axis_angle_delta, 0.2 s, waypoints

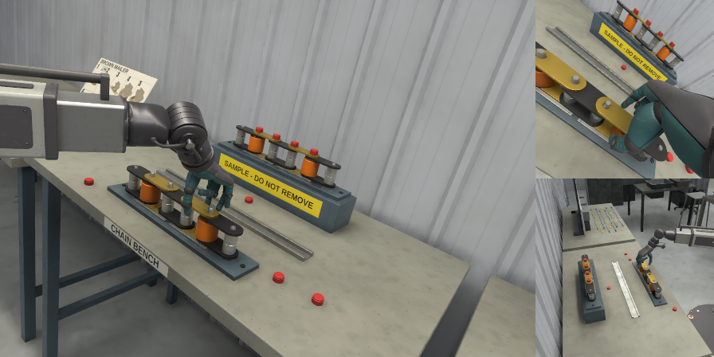R 673 -144 940, 0 9 -100, 99 17 1, 28, tips 15 11 122, 21 80 123, 5 29 74, -12 80 119, -28 85 105. Base. Camera 178 -720 1311, 73 59 -35, 68 -71 21

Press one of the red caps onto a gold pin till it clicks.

position: 0.0 -0.1 2.2; gripper: 2.8; thumb: 0.0 0.0 0.0; index: 0.0 0.0 0.0; middle: 0.0 0.0 0.0; ring: 0.0 0.0 0.0; little: 0.0 0.0 0.1
base: 0.0 0.0 0.0
